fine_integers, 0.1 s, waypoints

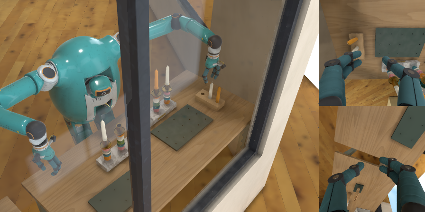R 419 -466 262, 0 0 -100, 87 50 0, 35, tips 0 -27 146, 12 25 146, -12 25 147. L 447 508 262, -1 0 -100, 3 -100 0, 48, tips 0 33 145, 12 -32 147, -12 -32 147. Base. Camera 1395 -740 1432, -55 50 -67, 67 74 1
41877,-46641,26188,15702,27208,-16,3459,0,-2657,14577,1152,2519,14649,-1152,2504,14663,44742,50799,26242,31406,517,-89,4762,0,3294,14527,1152,-3180,14656,-1151,-3176,14652,0,0,0

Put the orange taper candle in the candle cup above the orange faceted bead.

41846,-46673,26173,15812,27183,-63,3559,0,-2695,14572,1152,2560,14642,-1151,2558,14656,45131,57190,23242,31374,1476,-89,4789,0,3295,14513,1151,-3120,14643,-1151,-3114,14643,-5,-17,-4
